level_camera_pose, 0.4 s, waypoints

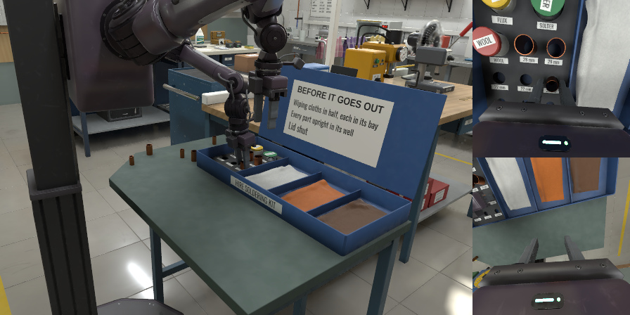R 82 280 951, -1 100 0, 49 0 -87, 53. L 40 521 1239, 14 99 10, 60 0 -80, 30. Base. Camera 562, 1 37 93, 100 -3 0
R520570488499600500549500413053 L510630560514599510560500420030 B500500500

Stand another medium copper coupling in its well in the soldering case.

L509619560514599510560500420030
